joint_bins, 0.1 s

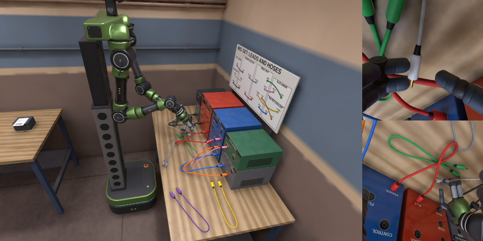R joints 13 -16 130 -8 -71 -142, 437 -282 261, 22 22 -95, -71 70 0, 126, tips 0 -75 146, 12 74 147, -12 74 147. L joints -37 14 63 -38 -47 -91, 539 -87 57, 15 -30 -94, 90 44 0, 26, tips 0 22 130, 12 -21 131, -12 -21 131. Torso joints 778. Base. Camera 155 -1332 1061, 20 80 -56, 98 -21 4

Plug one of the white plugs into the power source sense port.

128 128 128 128 128 128 255 128 128 128 128 128 128 128 128 128 129 126 130 129 133 128 54 128 128 128 128 128 128 128 128 128 128 128 128 128
